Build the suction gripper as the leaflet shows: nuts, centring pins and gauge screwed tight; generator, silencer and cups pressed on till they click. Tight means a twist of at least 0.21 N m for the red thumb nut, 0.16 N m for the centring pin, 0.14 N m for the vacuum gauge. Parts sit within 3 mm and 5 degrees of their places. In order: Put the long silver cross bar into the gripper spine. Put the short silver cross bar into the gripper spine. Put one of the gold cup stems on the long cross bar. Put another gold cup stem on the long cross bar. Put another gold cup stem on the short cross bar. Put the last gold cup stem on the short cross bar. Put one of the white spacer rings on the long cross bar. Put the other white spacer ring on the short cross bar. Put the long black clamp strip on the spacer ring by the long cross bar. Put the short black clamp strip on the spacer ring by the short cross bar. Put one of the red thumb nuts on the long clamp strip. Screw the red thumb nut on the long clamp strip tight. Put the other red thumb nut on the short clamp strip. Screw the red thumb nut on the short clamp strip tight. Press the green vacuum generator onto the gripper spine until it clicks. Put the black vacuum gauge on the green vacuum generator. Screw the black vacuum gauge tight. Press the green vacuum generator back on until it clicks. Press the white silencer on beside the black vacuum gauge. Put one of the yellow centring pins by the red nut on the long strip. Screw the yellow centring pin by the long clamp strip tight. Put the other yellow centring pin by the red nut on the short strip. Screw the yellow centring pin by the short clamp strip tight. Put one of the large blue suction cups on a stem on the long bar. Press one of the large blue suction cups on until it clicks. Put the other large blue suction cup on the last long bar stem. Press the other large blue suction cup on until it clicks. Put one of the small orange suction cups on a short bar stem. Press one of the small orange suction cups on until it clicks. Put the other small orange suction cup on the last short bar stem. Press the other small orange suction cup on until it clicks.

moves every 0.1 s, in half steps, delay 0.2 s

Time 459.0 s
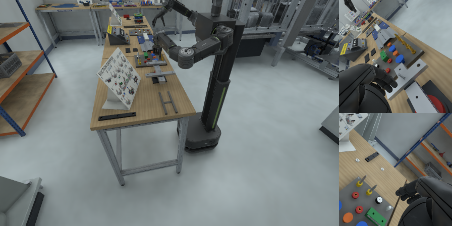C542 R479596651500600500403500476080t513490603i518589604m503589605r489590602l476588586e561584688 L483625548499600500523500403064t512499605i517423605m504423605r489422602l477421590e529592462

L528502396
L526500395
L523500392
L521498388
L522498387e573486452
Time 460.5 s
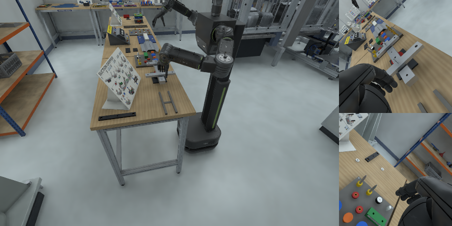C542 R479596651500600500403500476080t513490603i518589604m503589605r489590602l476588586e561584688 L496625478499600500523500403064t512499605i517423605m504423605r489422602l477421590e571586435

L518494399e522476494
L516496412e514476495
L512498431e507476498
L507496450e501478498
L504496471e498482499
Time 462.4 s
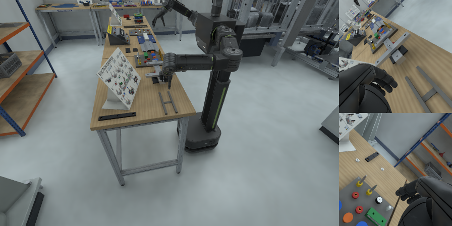C542 R479596650500600500403500476080t513490603i518589604m503589605r489590602l476588586e561584688 L500625451500600500523500403064t512499605i517423605m504423605r489422602l477421590e576579434

Rm502500500r502446464l506449489
Rr502463455l505453465
Rr501486465l504475460
Rl501496474
Rr500500496l500500493
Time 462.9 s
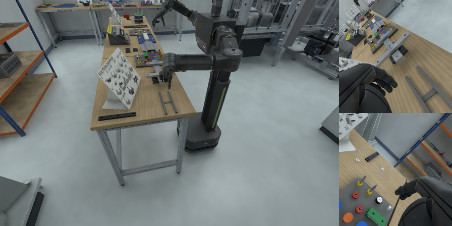C542 R479596650500600500403500476080t513490603i520589604m505589605r491534561l483532560e561584688 L500625451500600500523500403064t512499605i517423605m504423605r489422602l477421590e576579434

R503500500t500502501i500495501m500497500r500500498l500501497
R504506498500496500500t500508501i500489501m500492500
R508514493500490500500t500511501i500486501m500488500
R512526487500482500500t500512501i500488500m500488500e507518498
R514536481500476500500t500512500i500489500m500488500e508528496
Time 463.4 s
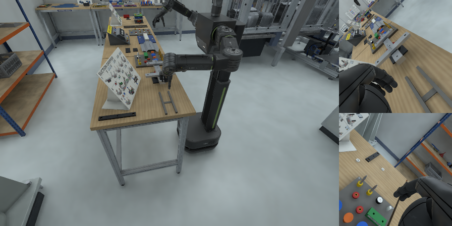C542 R479597650500600500403500474071t513496604i520579606m505582605r491534556l482533550e561584688 L500625451500600500523500403064t512499605i517423605m504423605r489422602l477421590e576579434

R516546472499470502500t500511500i500496500m500490500e506532495
R516554469499466502500t500504500i500496500m500495500e511528496
R517560468500464500500i501500500m500499500e509530494
R516560469500462500500t500510499i500494499m500496499r500500499e508528493
R514562471500462500500t500501500i500499500m500498500r501500500e508522496
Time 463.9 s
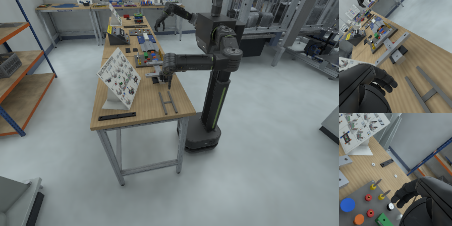C542 R482607644500600500411500454049t513508605i520569606m505570605r491534556l482533550e563591688 L500625451500600500523500403064t512499605i517423605m504423605r489422602l477421590e576579434

R516566472499462502500t500507500i500496500m500495500r500500499e506524495
R516568472498464499500t500498500i500502500m500500501r500500501e504526495
R516566472500464500500m500501500
R514566471500464500500
R514568471500462500500e495520494
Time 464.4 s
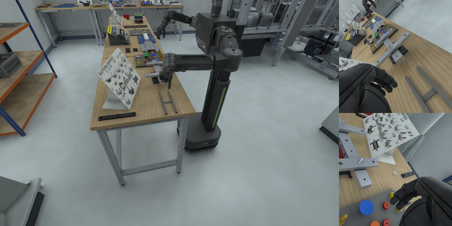C542 R484621638500600500428500431042t513512605i520567605m505567605r492534556l482533550e564596686 L500625451500600500523500403064t512499605i517423605m504423605r489422602l477421590e576579434

R512570471498462499500t500499500r500500499e489518494
R512568471497462500500e484510498
R510570473499462502500
R511570476500464500500
R510566477500466500500
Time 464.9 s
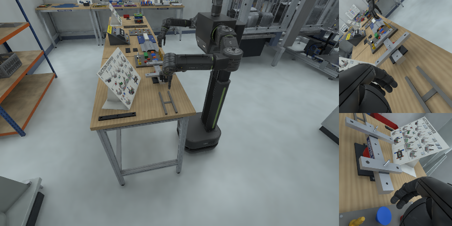C542 R487637632500600500450500413044t513511604i520568605m505568605r492534555l482533550e562598686 L500625451500600500523500403064t512499605i517423605m504423605r489422602l477421590e576579434

R508560483500470500500
R505548486499476502500
R504534491499484502500
R502518494500490500500
hold
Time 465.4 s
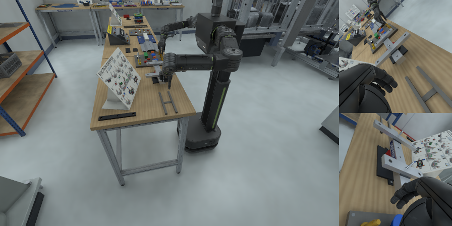C542 R488649628500600499470500405044t513511604i520568605m505568605r492533555l482533550e556596686 L500625451500600500523500403064t512499605i517423605m504423605r489422602l477421590e576579434

hold
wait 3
R504498501
hold
R504498501
hold
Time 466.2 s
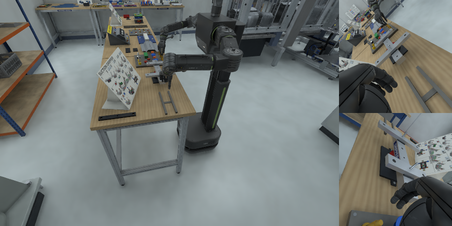C542 R488650627500600500472500404044t513511604i520568605m505568605r492533555l482533550e555595686 L500625451500600500523500403064t512499605i517423605m504423605r489422602l477421590e576579434

hold
R502504501
R503510502
R503520502
R502526504
R502534504
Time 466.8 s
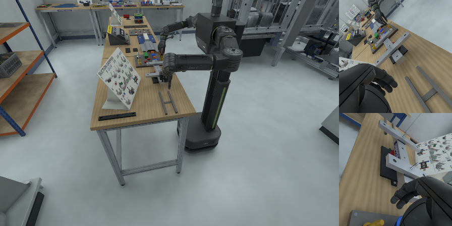C542 R488651628501600500472500404044t513511604i520568605m505568605r492533555l482533550e556595686 L500625451500600500523500403064t512499605i517423605m504423605r489422602l477421590e576579434

R502538504499502502500
R502538504e490492500
R502534504e490492500
R502528504
R502520501
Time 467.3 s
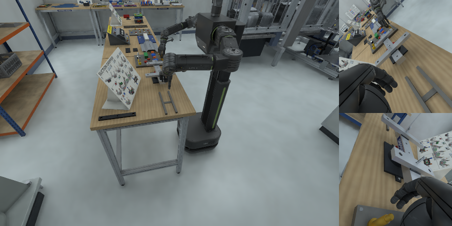C542 R488659628500600499471499404044t513511604i520568605m505568605r492533555l482533550e554595686 L500625451500600500523500403064t512499605i517423605m504423605r489422602l477421590e576579434

hold
R503504500
hold
hold
hold
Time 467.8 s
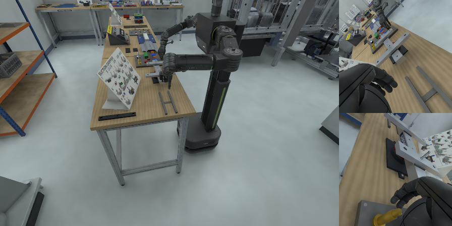C542 R488662628500600499471499404044t513511604i520568605m505568605r492533555l482533550e553595686 L500625451500600500523500403064t512499605i517423605m504423605r489422602l477421590e576579434

R502498501t500503500i500497500m500497500
Rt500505500i500495500m500495500
Ri500495500
Rt500505500i500495500m500495500
Rt500504500i500496500m500495500
Rt500504500i500496500m500495500
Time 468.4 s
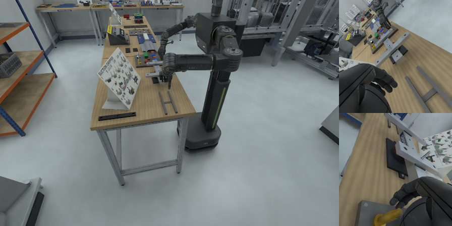C542 R488662628500600499471499404034t513516604i520563605m505563605r492533555l482533550e553595686 L500625451500600500523500403064t512499605i517423605m504423605r489422602l477421590e576579434

Rt500504500i500496500m500495500
Rt500504500i500496500m500495500
Rt500504500i500496500m500495500
Rt500504500i500496500m500495500
Rt500504500i500496500m500495500
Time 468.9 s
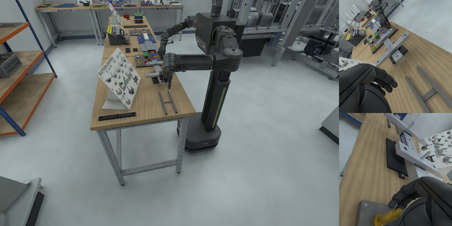C542 R488662628500600499471499404022t513521605i520557605m505555605r492533555l482533550e553595686 L500625451500600500523500403064t512499605i517423605m504423605r489422602l477421590e576579434

Rt500504500i500496500m500495500
Rt500504500i500496500m500495500
Rt500505500i500496500m500495500
Rt500505500i500496500m500495500
Rt500503500i500495500m500499500
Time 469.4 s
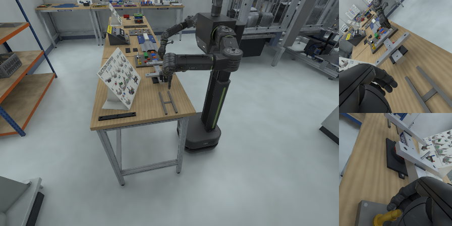C542 R488662628500600499471499404010t513527605i520551605m505548605r492533555l482533550e553595686 L500625451500600500523500403064t512499605i517423605m504423605r489422602l477421590e576579434

Rt500503499i500499500m500498499
Rt500508498i499497499m500497498r500500499l500500499
Rt501511496i499496498m500495497r500500497l501500498
Rt500509497i499496498m500496498
Rt501509497i499495498m499495498l501500498
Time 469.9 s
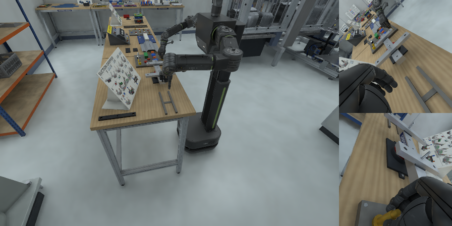C542 R488662628500600499471499404007t513529605i520550606m506547605r492533554l482533549e553595686 L500625451500600500523500403064t512499605i517423605m504423605r489422602l477421590e576579434

Rr500500498l500500498
Rr500500498
hold
Rr500500498l500500498
hold
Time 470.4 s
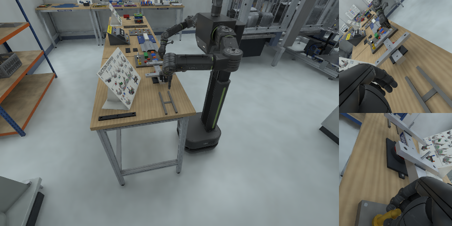C542 R488662628500600499471499404006t513529604i520550605m505546605r492533551l482533546e553595686 L500625451500600500523500403064t512499605i517423605m504423605r489422602l477421590e576579434

hold
Rt500509498r500501498l500501499
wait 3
R503496500
R503492500t499509497i499494498r500501499l500501499
R502490501
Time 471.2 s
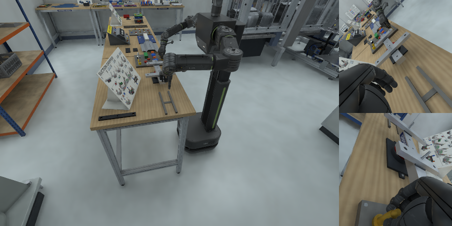C542 R488662628500600499471499404006t513529605i520550605m505546605r492534548l482534544e553595686 L500625451500600500523500403064t512499605i517423605m504423605r489422602l477421590e576579434

R502488501
R502486501
R503484500
R501484498
R501482498t500511496m500495498r499501500
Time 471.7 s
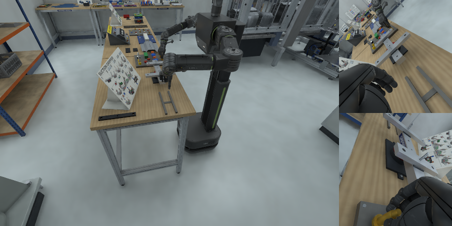C542 R488660628500600499471499404006t513529605i520549605m505546605r492535547l482535543e554595686 L500625451500600500523500403064t512499605i517423605m504423605r489422602l477421590e576579434

R502484501t501512496i498493498
R502484501m500494498
R502484501
R503484500i499492497
R503484500t500512496
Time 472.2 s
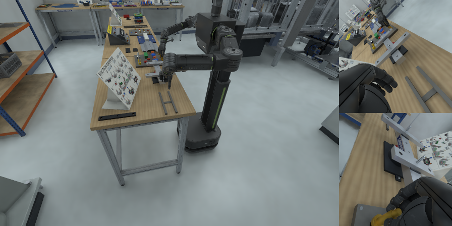C542 R488657628500600499471499404005t513530604i520550606m505546606r491536547l481535543e555595686 L500625451500600500523500403064t512499605i517423605m504423605r489422602l477421590e576579434

R503484500
R503484500
R502484501
R502486501
R502490501
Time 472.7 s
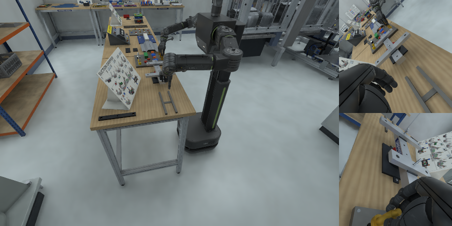C542 R488654628500600499471499404005t513530604i521549605m505545606r491536547l481535543e556596686 L500625451500600500523500403064t512499605i517423605m504423605r489422602l477421590e576579434

hold
hold
hold
R502484494
R501466486
R500442473
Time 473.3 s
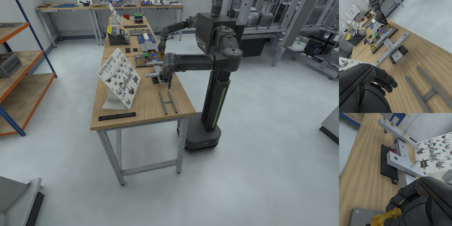C542 R488652628500600499471499404004t513530604i521549605m505544605r491536547l481535543e556596686 L500625451500600500523500403064t512499605i517423605m504423605r489422602l477421590e576579434

R497424460
R497412448503498500500 L503500500
R496410439
R494428431
R492448424
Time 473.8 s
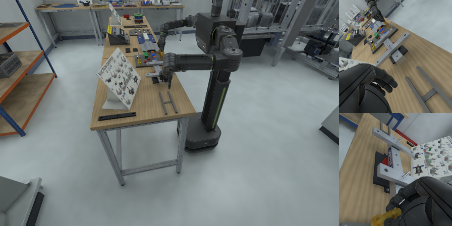C542 R487638621500600500471500404004t513530604i521549605m505544605r491536547l481535543e550591686 L500625451500600500523500403064t512499605i517423605m504423605r489422602l477421590e576579434

R490470417i498491497m500497498
R485482414
R480490407497500500500e399392454
R475494404
R470496397
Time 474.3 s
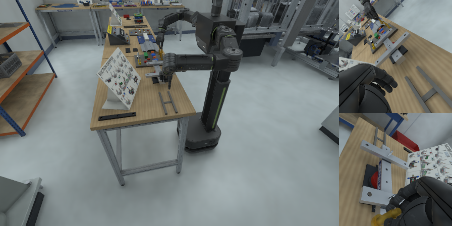C542 R484629604500600501472502404004t513530604i521549605m505544605r491536547l481535543e532571682 L500625451500600500523500403064t512499605i517423605m504423605r489422602l477421590e576579434

R466496392
R464494388494500501500
R465494386e409434384
R465494386e419446382
R464496388e429460382 L503498502
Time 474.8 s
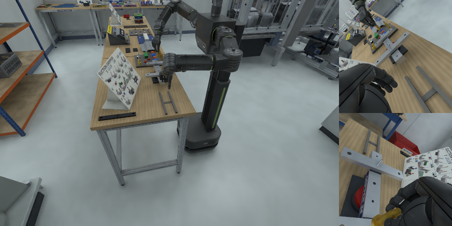C542 R477628581501600501472501404004t513530604i521549605m505544605r491536547l481535543e510553662 L500625450500600500523500403064t512499605i517423605m504423605r489422602l477421590e576579434

R464498388e437488390
R464500388e445504396
R464502388e447520400
R468502403e456540425
R478502439e472538457
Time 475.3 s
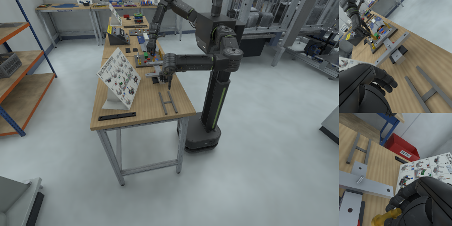C542 R469628556501600500472500404004t512530604i521549605m505544605r491536547l481535543e496549638 L500625450500600500523500403064t512499605i517423605m504423605r489422602l477421590e576579434

Re486526485
Rt502511496m501497499
Rt502508498i498494498m501499500
Rt502509497i497493497m500498499
Rt501510497i497492497
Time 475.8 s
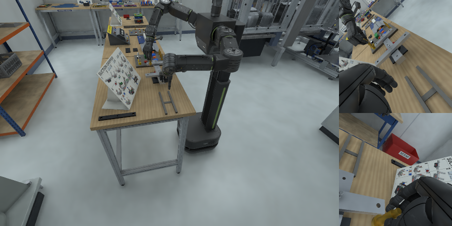C542 R465628546501600499472499404004t513530604i521549605m505544605r491536547l481535543e493553633 L500625450500600500523500403064t512499605i517423605m504423605r489422602l477421590e576579434

Rt501512496i498491496
hold
Rt500511496
R502498504
hold
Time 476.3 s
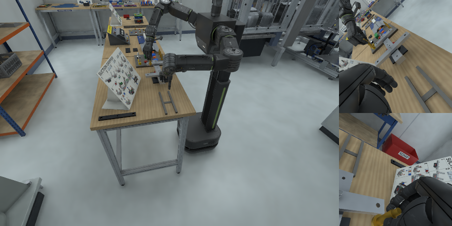C542 R465628546500600499472499404004t514530604i520550605m505544605r491536547l481535543e493553633 L500625450500600500523500403064t512499605i517423605m504423605r489422602l477421590e576579434

hold
hold
R504500515
R506498532
R509494554
R512490574
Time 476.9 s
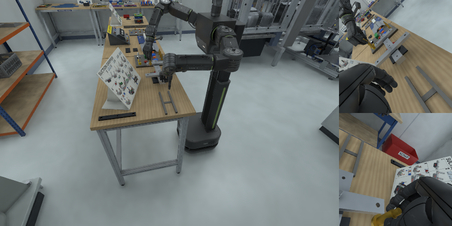C542 R465628547500600499472499404004t513530604i521550605m505544605r491536547l481535543e493553635 L500625450500600500523500403064t512499605i517423605m504423605r489422602l477421590e576579434

R515490596e538494579
R517490610e549488584
R520490617e558490589
R517492620e563498590
R514494621e568516593
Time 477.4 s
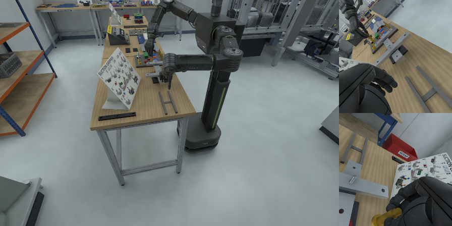C542 R467627565500600498472498404004t513530604i521550605m505544605r491536547l481535543e502552652 L500625450500600500523500403064t512499605i517423605m504423605r489422602l477421590e576579434

R512494621
R514492618
R515490616
R515488616
R516488615
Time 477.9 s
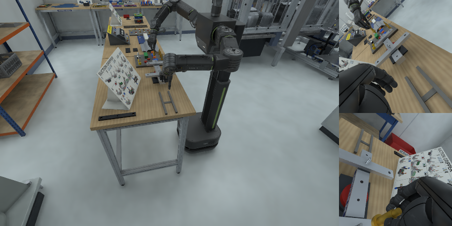C542 R470625590500600498471498404004t513530604i521549605m505544605r491536547l481535543e519559672 L500625451500600500523500403064t512499605i517423605m504423605r489422602l477421590e576579434

R515490606
R515492596
R511494578
R508494559
R504496535
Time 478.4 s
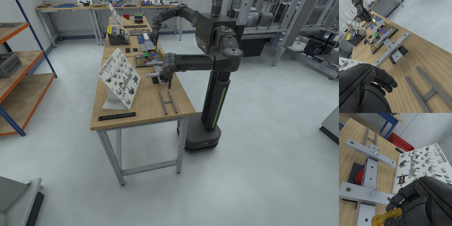C542 R473623613500600498472498404004t513531604i521549605m505544605r491536547l481535543e536575684 L500625451500600500523500403064t512499605i517423605m504423605r489422602l477421590e576579434

R502498517
hold
hold
hold
hold
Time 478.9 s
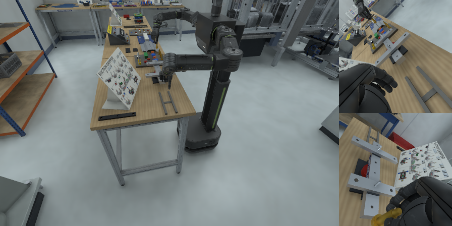C542 R474623619500600499472499404003t513531604i521549605m505544605r491536547l481535543e538578685 L500625451500600500523500403064t512499605i517423605m504423605r489422602l477421590e576579434

hold
hold
R503496500
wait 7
R503500500
hold
R503500500499500502500
R501498498
R502498497
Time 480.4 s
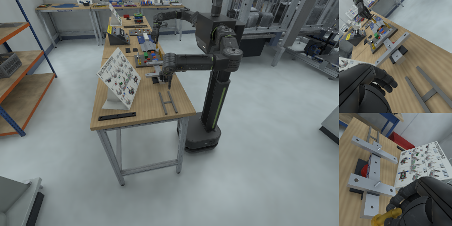C542 R474623619500600499472499404003t513531604i521549605m505544605r491536547l481535543e538578685 L500625451500600500523500403064t512499605i517423605m504423605r489422602l477421590e576579434

hold
hold
R501498498
R501498498500498500500
hold
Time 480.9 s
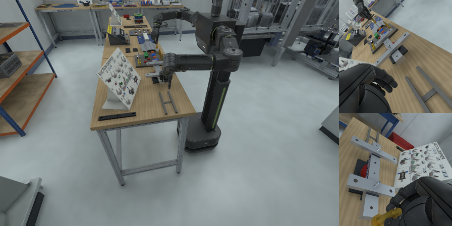C542 R474623618500600498472498404003t513531604i521549605m505544605r491536547l481535543e538578685 L500625451500600500523500403064t512499605i517423605m504423605r489422602l477421590e576579434

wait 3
R502498501
hold
hold
R503498502
R502496504t502510497i497490497m500497499
R502496504501502498500
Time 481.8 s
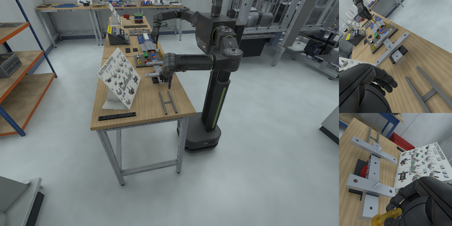C542 R473623618500600498473498404003t513531604i521549605m505544605r491536547l481535543e538577685 L500625451500600500523500403064t512499605i517423605m504423605r489422602l477421590e576579434

hold
hold
hold
R503500502
hold
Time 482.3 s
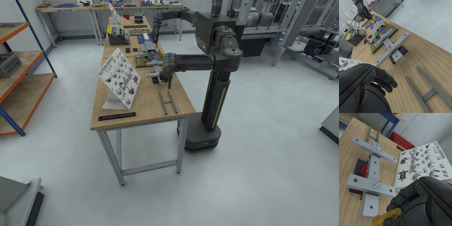C542 R473622618501600499472499404004t514530604i519550606m505543605r491536547l481535543e538577685 L500625451500600500523500403064t512499605i517423605m504423605r489422602l477421590e576579434

Rt500511496i499491496m500500499
R502498501
hold
hold
hold
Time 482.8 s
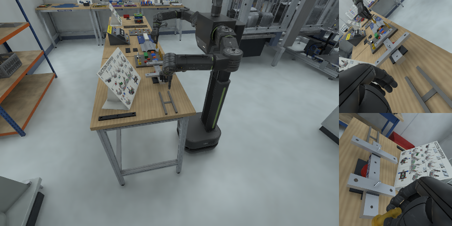C542 R473622619501600499472499404004t514531604i520550605m505544604r491536547l481535543e538577685 L500625451500600500523500403064t512499605i517423605m504423605r489422602l477421590e576579434

Rt500510497i498489496m501498499
hold
hold
Ri498491497m500498500
hold
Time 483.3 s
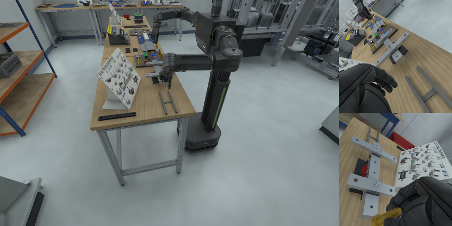C542 R473622619501600499472499404004t513530604i520550605m506544605r491536547l481535543e538577685 L500625451500600500523500403064t512499605i517423605m504423605r489422602l477421590e576579434

hold
Ri497490496
hold
hold
Ri499491497m500499499
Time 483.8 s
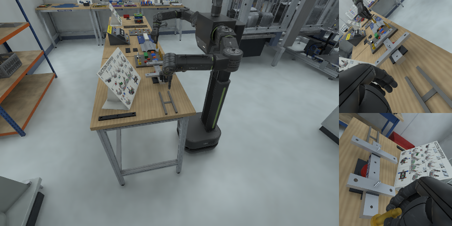C542 R473622619501600499472499404004t513530604i520550605m505544605r491536547l481535543e538577685 L500625451500600500523500403064t512499605i517423605m504423605r489422602l477421590e576579434

hold
hold
Ri497490496
hold
hold
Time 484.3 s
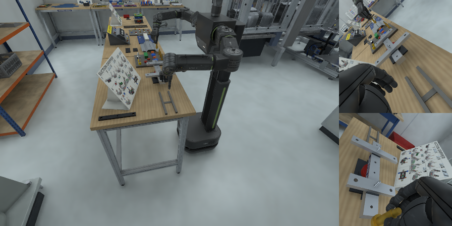C542 R473622619501600499472499404004t513531604i520550605m505544605r491536547l481535543e538577685 L500625451500600500523500403064t512499605i517423605m504423605r489422602l477421590e576579434

Ri499491497
R503498500
R502498487e489482494
R499498472i498489496
R495498446499500502500e458408476
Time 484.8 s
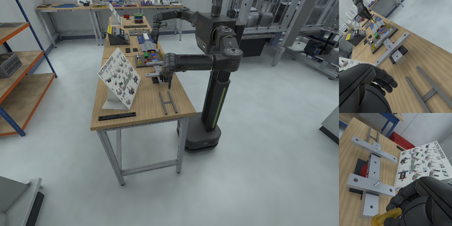C542 R473622618501600499472499404004t513531604i521550605m505544605r491536547l481535543e537577684 L500625451500600500523500403064t512499605i517423605m504423605r489422602l477421590e576579434

R489498424
R487498408
R488502393
R488506383e415444424
R487506380496500502500
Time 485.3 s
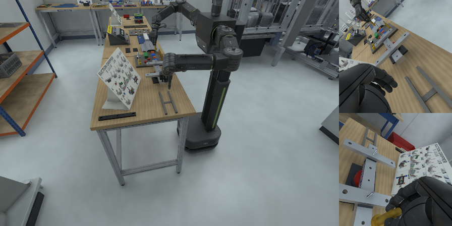C542 R471623602501600499472499404003t513530604i521549605m505544605r491536547l481535543e524556675 L500625451500600500523500403064t512499605i517423605m504423605r489422602l477421590e576578434

R488508383
R489506384e425482416
R489504384
R489502382e430502413
R489504382
